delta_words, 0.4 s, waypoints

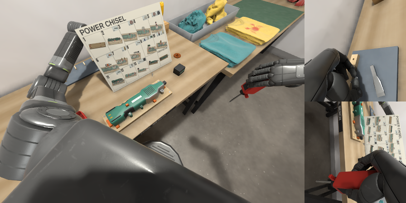R 383 316 241, 3 89 45, -100 0 7, 30, tips 14 24 124, 20 68 125, 5 69 125, -13 68 122, -28 64 109. L -306 439 632, -2 100 7, -26 7 -96, 0, tips 17 -36 106, 19 -55 108, 6 -44 69, -10 -41 61, -21 -40 55. Base. Head 26 57. Camera 474, -3 87 49, 100 3 0

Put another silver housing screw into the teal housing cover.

R left 1 up 1 near 1 tipaway 0 close 15t503537485i500479492m499488495r501496498l502499500 L left 61 up 26 near 44 tipnear 1 cw 13 tipright 2 open 1t500499499i500502499m500500500r500500501l500500500 B500500500
